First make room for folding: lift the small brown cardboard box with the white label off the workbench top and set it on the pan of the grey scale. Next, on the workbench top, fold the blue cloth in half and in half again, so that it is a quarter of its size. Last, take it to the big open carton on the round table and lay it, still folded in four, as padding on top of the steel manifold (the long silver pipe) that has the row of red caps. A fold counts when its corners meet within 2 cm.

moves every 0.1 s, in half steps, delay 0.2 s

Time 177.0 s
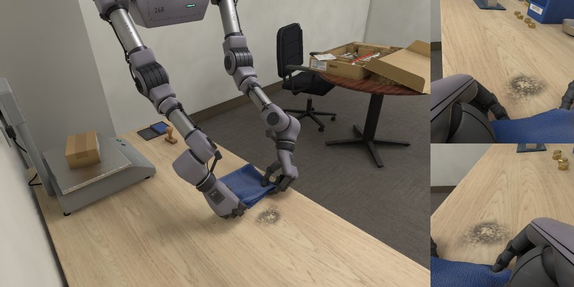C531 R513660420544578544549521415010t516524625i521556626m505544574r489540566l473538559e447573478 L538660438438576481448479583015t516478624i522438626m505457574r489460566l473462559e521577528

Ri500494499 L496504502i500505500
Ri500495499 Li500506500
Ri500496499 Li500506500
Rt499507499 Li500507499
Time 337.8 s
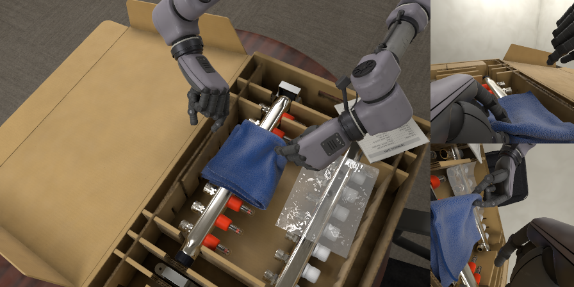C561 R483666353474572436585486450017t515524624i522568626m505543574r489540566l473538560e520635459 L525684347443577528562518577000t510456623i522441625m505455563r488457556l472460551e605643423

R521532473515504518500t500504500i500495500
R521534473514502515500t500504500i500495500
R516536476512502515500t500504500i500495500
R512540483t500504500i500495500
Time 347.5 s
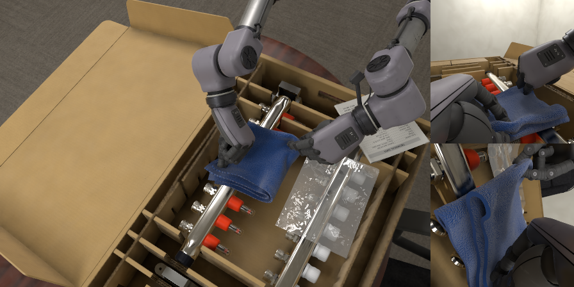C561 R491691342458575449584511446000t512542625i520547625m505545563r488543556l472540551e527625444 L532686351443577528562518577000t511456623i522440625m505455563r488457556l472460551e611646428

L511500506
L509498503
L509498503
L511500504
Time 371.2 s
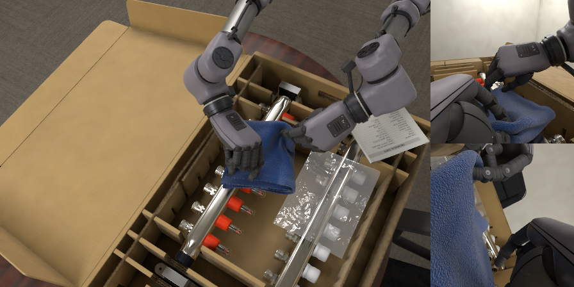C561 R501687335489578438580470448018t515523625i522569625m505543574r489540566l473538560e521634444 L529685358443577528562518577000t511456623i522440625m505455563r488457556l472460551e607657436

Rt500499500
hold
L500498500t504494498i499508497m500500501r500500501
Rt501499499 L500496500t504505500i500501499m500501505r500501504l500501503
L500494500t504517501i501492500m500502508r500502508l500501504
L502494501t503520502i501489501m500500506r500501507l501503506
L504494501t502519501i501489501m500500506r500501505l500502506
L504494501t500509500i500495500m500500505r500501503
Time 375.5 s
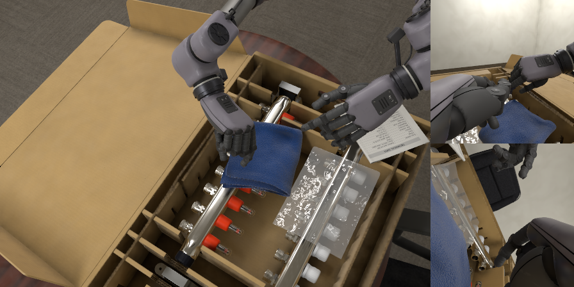C561 R497676338489578438580470448018t515523625i522569625m505543574r489540566l473538560e522637447 L545665358443577528562518577000t548411590i528379616m505448606r488439612l466426604e619659433

Lt498503502m500500496r500499492
Ri500498500 Ll500499495
Ri500495499 Lt499501500
Ri500495499 Lr500500499
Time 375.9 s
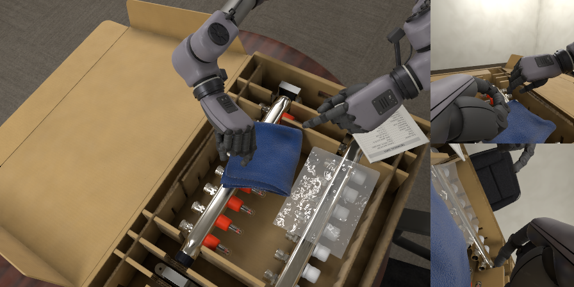C561 R497676338489578438580470448018t515523625i522569625m505543574r489540566l473538560e522637447 L545665358443577528562518577000t534421595i527389621m505460565r489463560l473465559e619659433

Ri500495499
Ri500495499
Ri500495498
Ri500495498
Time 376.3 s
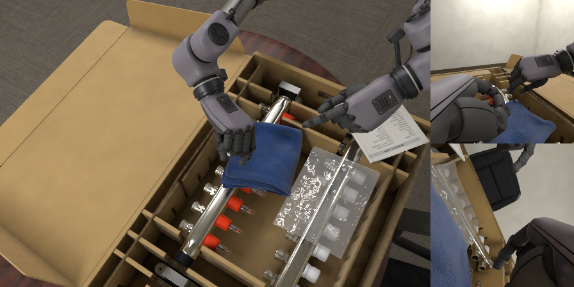C561 R497676338489578438580470448016t515523625i522564625m505543574r489540566l473538560e522637447 L545665358443577528562518577000t533422595i527389621m505460564r489463559l473464555e619659433

Ri500495498
Ri500495498
Ri500495498
Ri500495498
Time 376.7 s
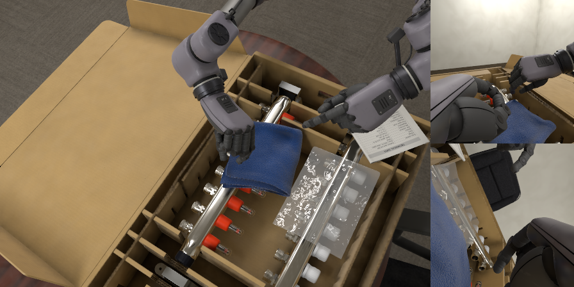C561 R497676338489578438580470448013t515523625i521558622m505543574r489540566l473538560e522637447 L545665358443577528562518577000t533422595i527389621m505460564r489463559l473464555e619659433

Ri500495498
Ri500495498
Rt501507500i500495498
Rt500503501i500495498
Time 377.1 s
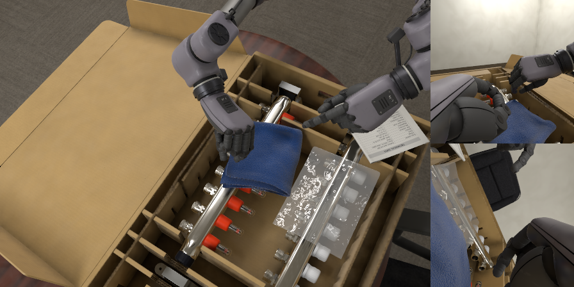C561 R497676338489578438580470448009t515523625i521551620m505543574r489540566l473538560e522637447 L545665358443577528562518577000t533422595i527389621m505460564r489463559l473464555e619659433

Rt500503501i500495498
Rt501504500i500495497
Rt501506500i500495497
Rt501506500i500496497
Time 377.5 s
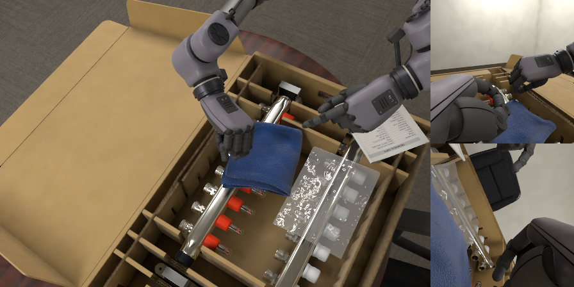C561 R497676338489578438580470448003t516527626i520545617m505543574r489540566l473538560e522637447 L545665358443577528562518577000t533422595i527389621m505460564r489463559l473464555e619659433

Rt501506500i500496497
Rt501508499i500496497
Ri500496497
hold
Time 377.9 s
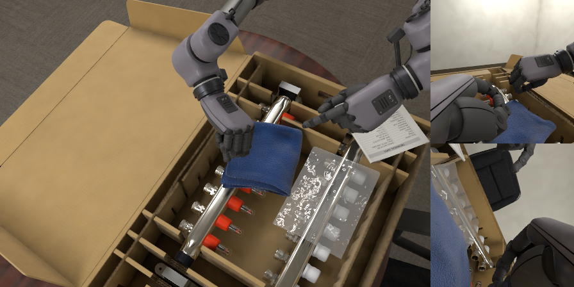C561 R497676338489578438580470448000t516532626i520541614m505543574r489540566l473538560e522637447 L545665358443577528562518577000t533422595i527389621m505460564r489463559l473464555e619659433

hold
Rt500498499
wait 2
Rt499496500i500496497
Rt499495500i500496497
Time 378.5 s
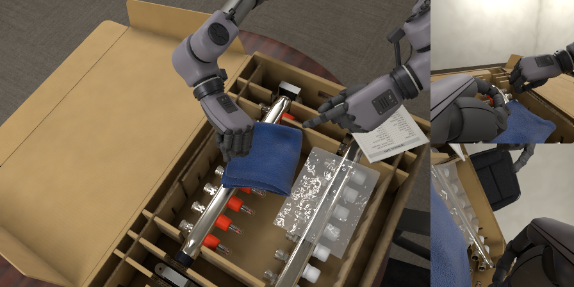C561 R497676338489578438580470448000t516531626i520540613m505543574r489540566l473538560e522637447 L545665358443577528562518577000t533422595i527389621m505460564r489463559l473464555e619659433

Rt499494500i500496497
Rt499494500i500497497
Rt499494500
Ri500498498
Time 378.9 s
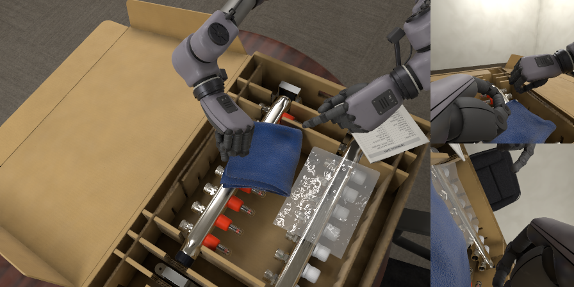C561 R497676338489578438580470448000t515525625i520536610m505543574r489540566l473538560e522637447 L545665358443577528562518577000t533422595i527389621m505460564r489463559l473464555e619659433

Rt500498499i500499498
Rt500501499i500499498
hold
Ri500501500
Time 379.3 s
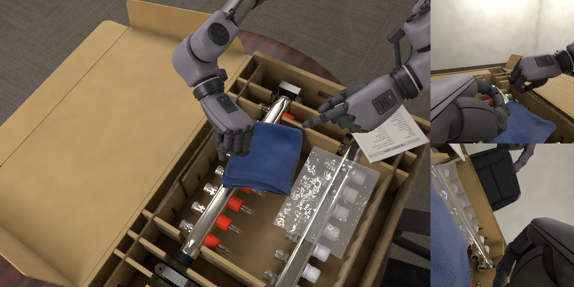C561 R497676338489578438580470448003t515520625i520533607m505543574r489540566l473538560e522637447 L545665358443577528562518577000t533422595i527389621m505460564r489463559l473464555e619659433

Ri500499499
Ri500499498
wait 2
Ri500499499
Rt500499500i500499499
hold
Ri500500499
Ri500500499
Ri500500499
Ri500500499
Ri500500499
R500500500500502500500t500496500i501518515
R500502500505504497500t501493500i504548524
R502504501508508494500t501490500i504547520
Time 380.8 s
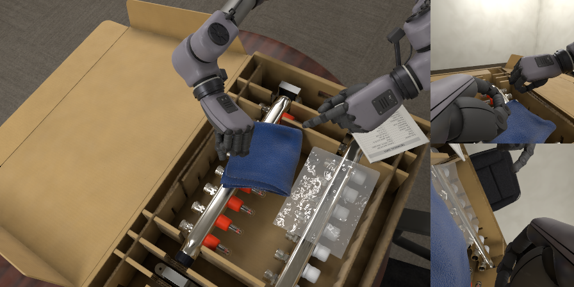C561 R497676338489578438580470448002t515520624i520531602m505543574r489540566l473538560e522637447 L545665358443577528562518577000t533422595i527389621m505460564r489463559l473464555e619659433

R503502499511510491500t500489500i503537508
R502504501513510492500t500488500i502519501
R502504501513510492500t500490500i501513500
R502504501513510492500
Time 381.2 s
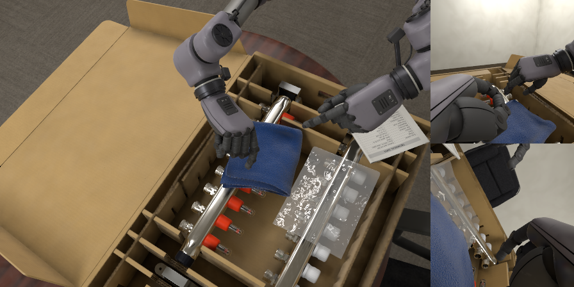C561 R497677338490582444575470442039t515509625i524583626m505543574r489540566l473538560e523637447 L545665358443577528562518577000t533422595i527389621m505460564r489463559l473464555e619659433

R503504499511510491500i500503500
R503504499511510491500
R502504501513510492500
R502504501513510492500
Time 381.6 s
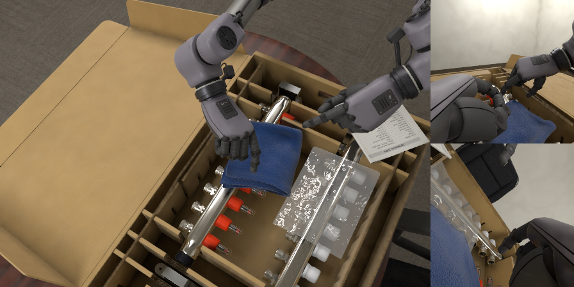C561 R497678339491587452569471434052t515501625i525592626m505543574r489540566l473538560e523636445 L545665358443577528562518577000t533422595i527389621m505460564r489463559l473464555e619659433

R500504500513510492500
R500504500513510492500
R500504500513510492500
R502506501511508491500
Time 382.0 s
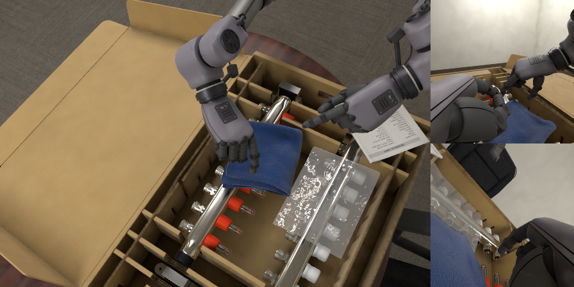C561 R498679339494592461563473427052t515501625i525592626m505543574r489540566l473538560e523634443 L545665358443577528562518577000t533422595i527389621m505460564r489463559l473464555e619659433

R502510501
R500514500503502499500
R500520500
R500522500
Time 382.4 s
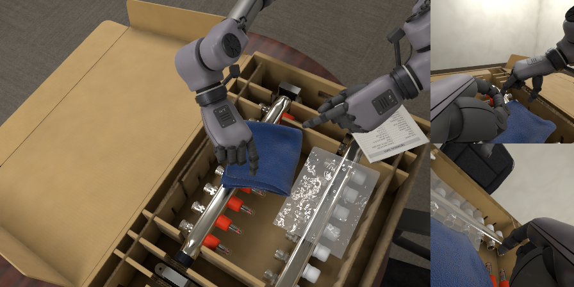C561 R498681339496594467558475422052t515501625i525592626m505543574r489540566l473538560e523632442 L545665358443577528562518577000t533422595i527389621m505460564r489463559l473464555e619659433

R500524500
R499526502
R499526502
R500524500
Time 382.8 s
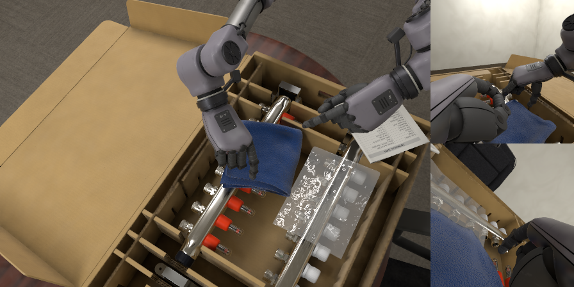C561 R498685339496594467558475422052t515501625i525592626m505543574r489540566l473538560e522632441 L545665358443577528562518577000t533422595i527389621m505460564r489463559l473464555e619659433

R500518500
R500514500
R500510500
R500508500
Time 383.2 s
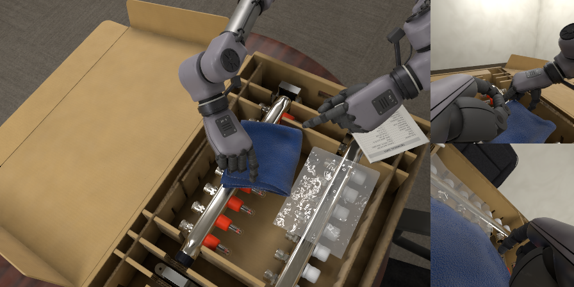C561 R498690339496594467558475422052t515501625i525592626m505543574r489540566l473538560e521631441 L545665358443577528562518577000t533422595i527389621m505460564r489463559l473464555e619659433

hold
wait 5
R500502500
hold
hold
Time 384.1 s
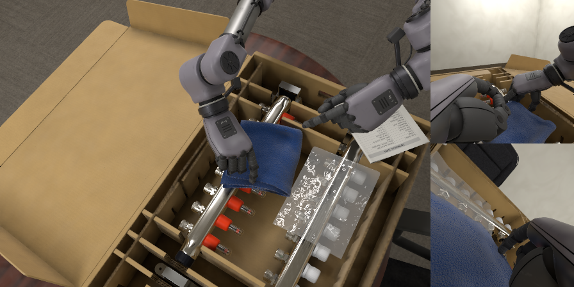C561 R498691339496594467558475422052t515501625i525592626m505543574r489540566l473538560e521631441 L545665358443577528562518577000t533422595i527389621m505460564r489463559l473464555e619659433

R500502500
hold
R500502500
R500502500
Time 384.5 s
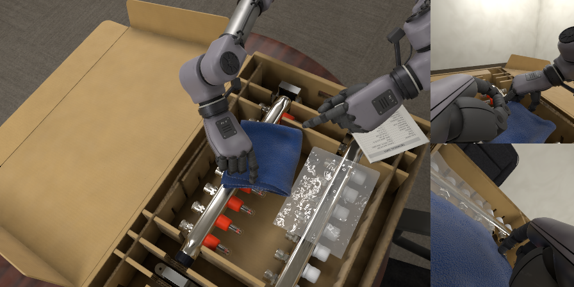C561 R498692339496594467558475422052t515501625i525592626m505543574r489540566l473538560e520631441 L545665358443577528562518577000t533422595i527389621m505460564r489463559l473464555e619659433

hold
R500502500
hold
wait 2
R501502498501502498500t500503500i500498500
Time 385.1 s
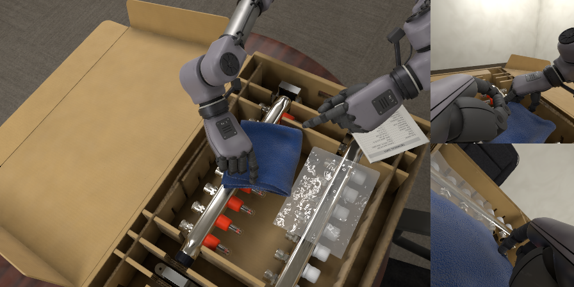C561 R498692339496594467558475422052t515501625i525592626m505543574r489540566l473538560e520630441 L545665358443577528562518577000t533422595i527389621m505460564r489463559l473464555e619659433

R503504497503504497500t500504500i500496500
R506502496503504497500t500504500
R508498496504504499500t500504500i500496500
R506494496508506507500t500504500i500496500
R506490494515506513500m500500499r500500499
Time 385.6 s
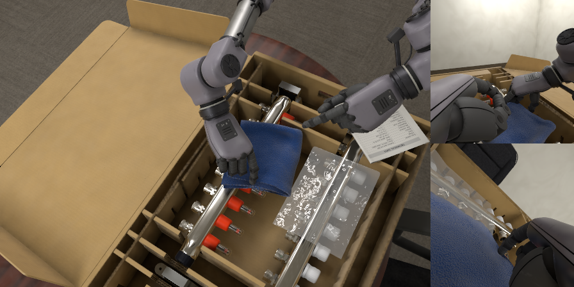C561 R499692339497595468556475421048t515504625i524590626m505543574r489540566l473538560e520629440 L545665358443577528562518577000t533422595i527389621m505460564r489463559l473464555e619659433

R506490494518502516500t500507500i499493500m500500497r500500498l500500498
R504490495520500517500t500512500i499488500r500500497
R503490497520500517500t500511499i499489499m500500497r500500497l500500497
R503490497518500514500t500508499i499492499m500500497r500500497
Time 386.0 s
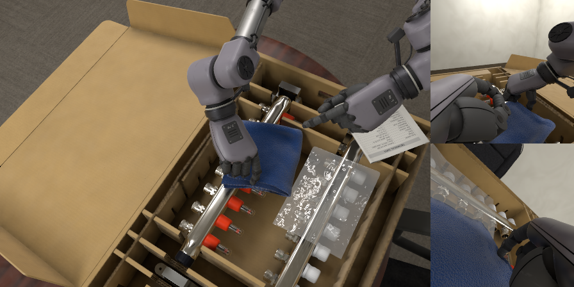C561 R500691338490597477555486417041t515508625i524585626m505543573r489540565l473538559e524627437 L545665358443577528562518577000t533422595i527389621m505460564r489463559l473464555e619659433

R503496497511500510500t500505499i500495499m500500497r500500497l500500498
R501498498t500502500m500500497r500500497l500500498
Rm500500497r500501498l500500498
Rm500501499l500501499
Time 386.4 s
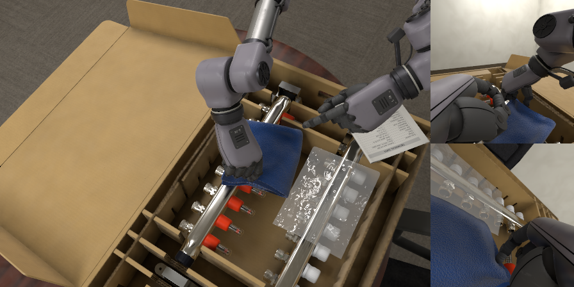C561 R500689338480597488555501417024t515520624i523574625m505543569r489540562l473538556e525621433 L545665358443577528562518577000t533422595i527389621m505460564r489463559l473464555e619659433

Rm500500501r500500501
Rm500500503r500500502l500500501
Rt501505501i500500501l500500502
Rt500504501
Rt500505501l500500501
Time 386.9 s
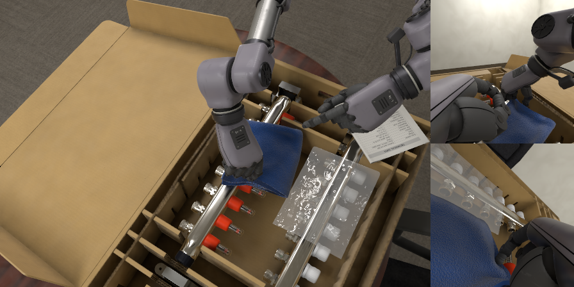C561 R500689338480597489555502417023t515520624i523573625m505544569r489541561l473539555e526621433 L545665358443577528562518577000t533422595i527389621m505460564r489463559l473464555e619659433

Rt501506500
Rt501507500
Rt501507500
Rt501507500
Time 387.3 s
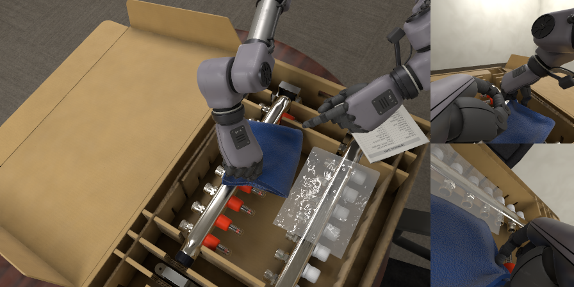C561 R500689338480597489555502417018t516525625i523573626m505544570r488541562l473538556e526621433 L545665358443577528562518577000t533422595i527389621m505460564r489463559l473464555e619659433

Rt501508499
Rt501508499
Rt501508499
Rt501507499
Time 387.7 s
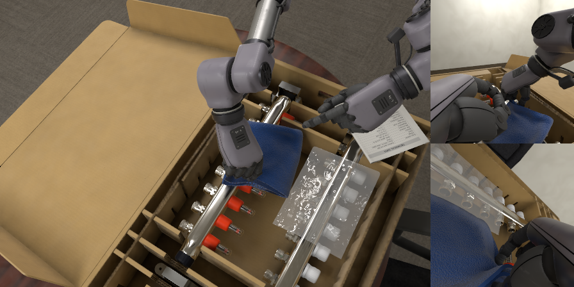C561 R500689338480597489555502417010t517534625i523573626m505544570r488541562l473538557e526621433 L545665358443577528562518577000t533422595i527389621m505460564r489463559l473464555e619659433

hold
hold
hold
hold
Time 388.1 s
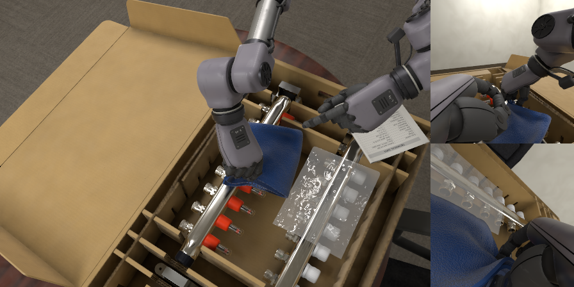C561 R500689338480597489555502417002t518542624i523574626m505544570r488541562l473538557e526621433 L545665358443577528562518577000t533422595i527389621m505460564r489463559l473464555e619659433

R500502500494500494500
R500504500487500487500
R499508504483500482500
R499508502481500481500
R499506502484500484500
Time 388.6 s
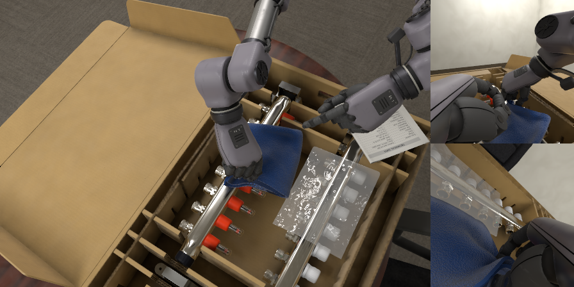C561 R500690338484597485555496417002t518542624i523574626m505544570r488541562l473538557e525623434 L545665358443577528562518577000t533422595i527389621m505460564r489463559l473464555e619659433

R499504502490500491500
R500502500495500496500
hold
hold
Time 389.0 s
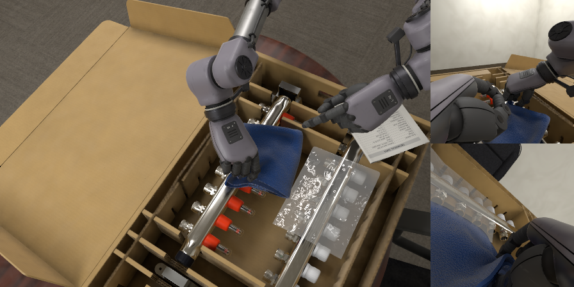C561 R500691338493596474554482418001t518543624i523574626m505544570r488541562l473538557e523628438 L545665358443577528562518577000t533422595i527389621m505460564r489463559l473464555e619659433

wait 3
R499502502
hold
hold
R500502500
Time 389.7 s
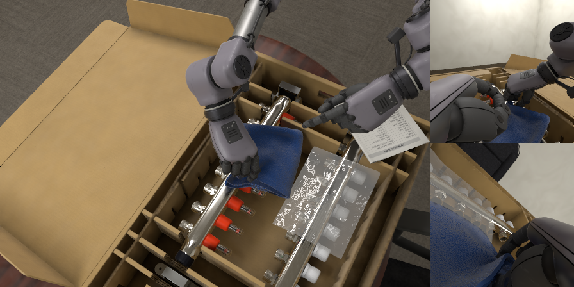C561 R500691338494596473554481418001t518543624i523574626m505544570r488541562l473538557e523628438 L545665358443577528562518577000t533422595i527389621m505460564r489463559l473464555e619659433

hold
hold
hold
R500504500
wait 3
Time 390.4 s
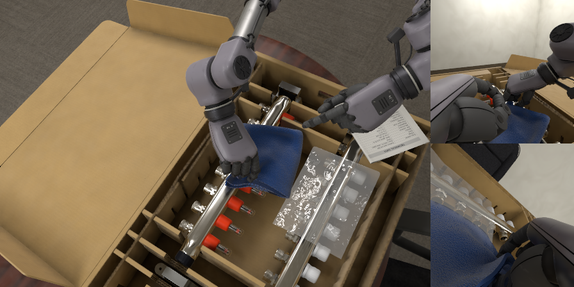C561 R500691338494596473554481418000t518543623i523574626m505544570r488541562l473538557e523628438 L545665358443577528562518577000t533422595i527389621m505460564r489463559l473464555e619659433

hold
R502504501
hold
hold
R499504502
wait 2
Rt498490501i499491500m500500504r500499505l500499503
R502504501t496476501i499492500
R502504501502500501500t496469500i500496499
R501504503t496467499i500504499r500500501
R501506503t498469498i501510500
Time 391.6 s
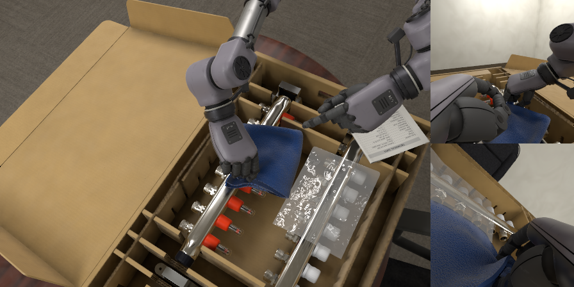C561 R500691337494596473554481418004t517538623i522569626m505543573r489540565l473538559e523628438 L545665358443577528562518577000t533422595i527389621m505460564r489463559l473464555e619659433

R504504501502500501500t499478498i501511500
R503500497501502503500t501487499i500504500
R503500497503502503500t502507502i500494499r500500499
R503502497503502503500t502517503i499487499m500500497r500500497l500500498
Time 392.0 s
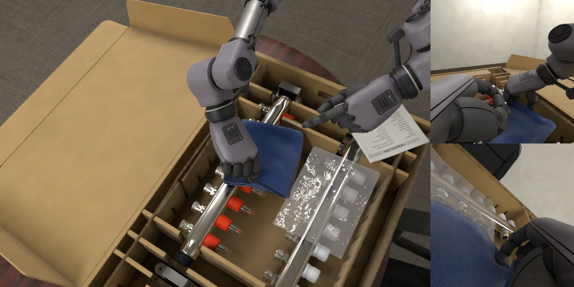C561 R500692338493596475554482418043t513501622i523576626m505544574r489540566l473537559e523627438 L545665358443577528562518577000t533422595i527389621m505460564r489463559l473464555e619659433

R503502499504502501500t502521502i499486498
R503502499504502501500m500500497r500500497l500500497
R503504499503502503500t500508500i499494499m500500497r500500497
R503502497501502503500t500504499i500499500m500500497l500500498
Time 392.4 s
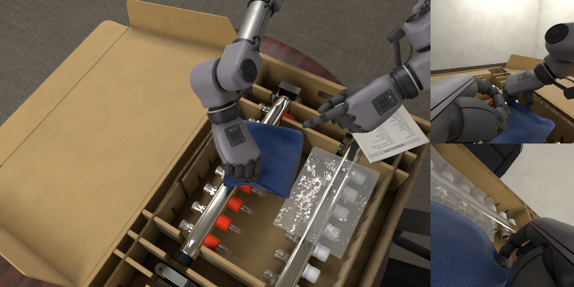C561 R501692337491597477553485417028t515512624i522567625m505544571r489540564l473538558e524626437 L545665358443577528562518577000t533422595i527389621m505460564r489463559l473464555e619659433

R503502497502502501500i500499500m500500497r500500497l500500498
R503502497502502501500t501504500i500499501m500500497l500500498
R503502497i500500501r500501498l500501499
R505502497502502501500t501504500m500500501r500501500
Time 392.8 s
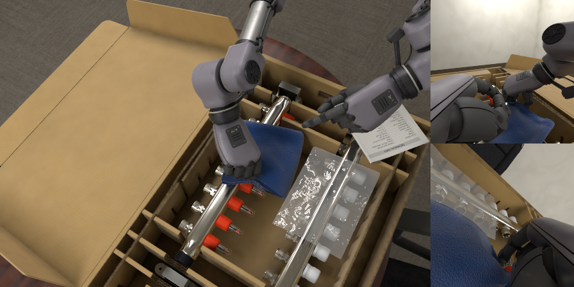C561 R501692337490597479552487416024t514514624i522563624m505544568r489540561l473538555e524625436 L545665358443577528562518577000t533422595i527389621m505460564r489463559l473464555e619659433

R505504497502502501500m500500503r500500502l500501501
Ri500501501r500500503l500500502
R503502497502502501500m500500503
R505502497r500500502l500499502
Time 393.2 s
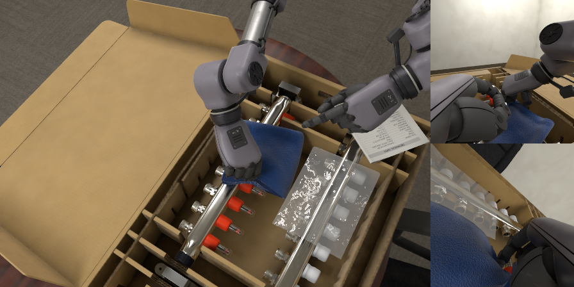C561 R501692337489597480551489415024t514514625i522562624m505544568r488541560l473538555e524624435 L545665358443577528562518577000t533422595i527389621m505460564r489463559l473464555e619659433

Rm500500502
Rm500500502r500499502
R503504499l500500501
hold
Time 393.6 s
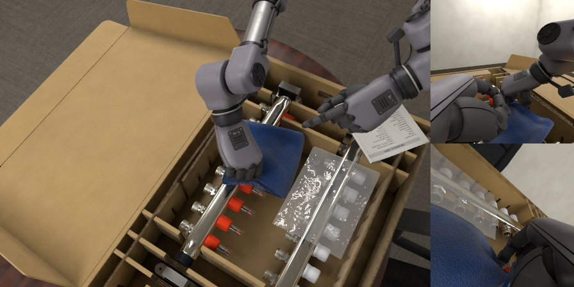C561 R502692336488598481551490414024t513513624i522562625m505544571r489541563l473538557e525624435 L545665358443577528562518577000t533422595i527389621m505460564r489463559l473464555e619659433

Rt502505500r500500501
hold
R502502501497500497500
R502500501492500493500m500500501
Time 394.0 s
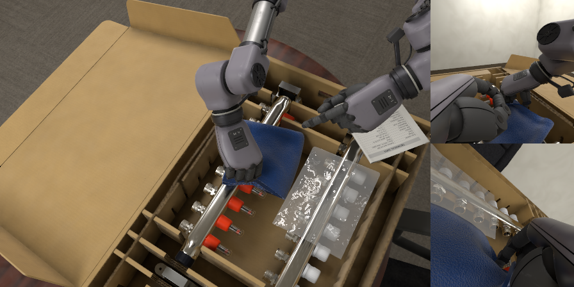C561 R502692336488598481551490414025t514513624i522562625m505544572r489540564l473538558e525623434 L545665358443577528562518577000t533422595i527389621m505460564r489463559l473464555e619659433

R501500503488500492500
R501498503488500492500l500500501
R501498503490500491500
R502498501492500491500
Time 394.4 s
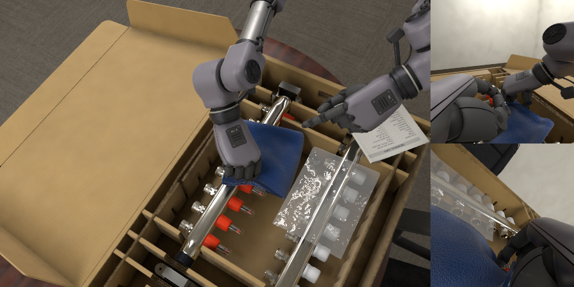C561 R501691337492597476550483415026t513512625i522562625m505544573r489540565l473538558e525626436 L545665358443577528562518577000t533422595i527389621m505460564r489463559l473464555e619659433

R503500499494500494500
R503500499494500494500
hold
hold
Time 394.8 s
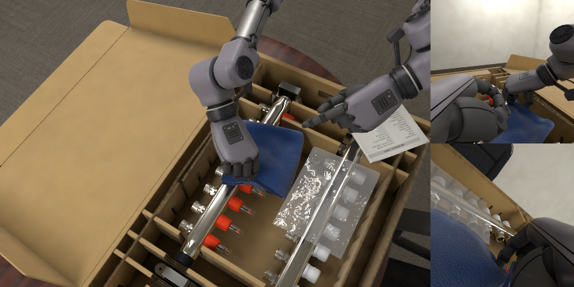C561 R501691337496596472550477416026t513512625i522563625m505544573r489540565l473538559e524629439 L545665358443577528562518577000t533422595i527389621m505460564r489463559l473464555e619659433

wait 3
R503496499
R502490501
R500484500
R495478503
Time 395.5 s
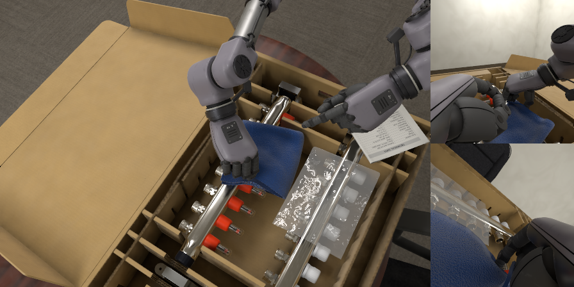C561 R501690337497596471549476416026t513512625i522563625m505544573r489540565l473538559e523629439 L545665358443577528562518577000t533422595i527389621m505460564r489463559l473464555e619659433

R490472505i500499500
R487468508t500501500
R478470516t500505500i501508500m500500501r500500501l500500501
R469474524t500501500i501512500
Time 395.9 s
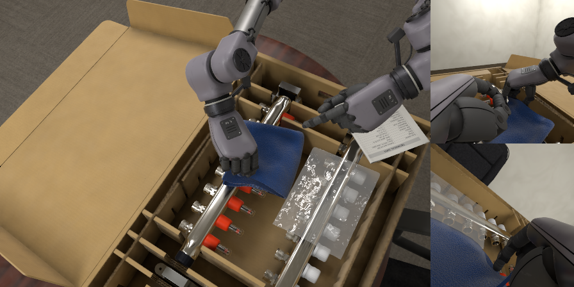C561 R501686337497595470549475417020t515518624i522562625m505544573r489540565l473538559e524631440 L545665358443577528562518577000t533422595i527389621m505460564r489463559l473464555e619659433

R461484529t499497500i501514500r500500501
R461490529t500494500i501509500
R475496519
R489498507t500498500
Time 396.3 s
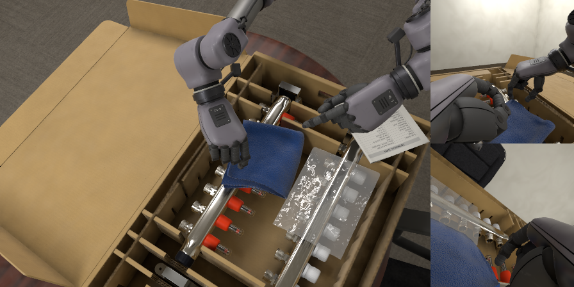C561 R495681342497595470549475417024t515519624i523573625m505544574r489540566l473538560e523634443 L545665358443577528562518577000t533422595i527389621m505460564r489463559l473464555e619659433

hold
hold
R500500500
hold
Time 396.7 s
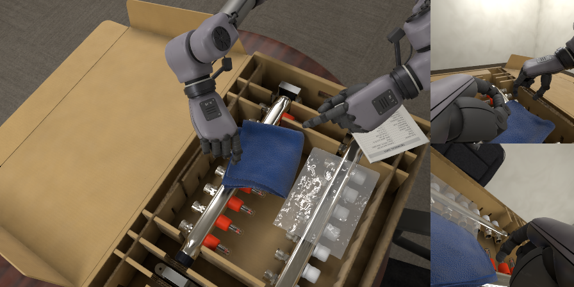C561 R492680344497595470549475417031t515515624i523578625m505544574r489540566l473538560e521635445 L545665358443577528562518577000t533422595i527389621m505460564r489463559l473464555e619659433

Rt501508500i500505500
Rt501506500
Rt501506500i501505500
Rt501506500i501506500
Rt501506500
